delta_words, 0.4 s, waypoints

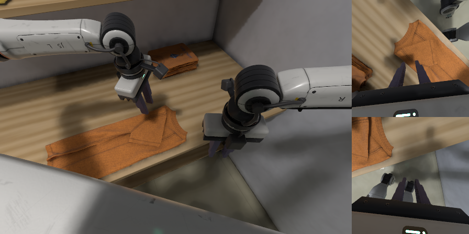R 127 429 178, 0 100 0, 100 0 -4, 29. L -101 402 338, 4 99 14, -28 14 -95, 35. Base. Head 14 54. Camera 1291, 0 81 58, 100 0 0

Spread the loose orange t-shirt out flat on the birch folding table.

R right 1 down 1 away 2 tipaway 0 L right 1 down 2 away 2 tipaway 0 B572500501 E499500
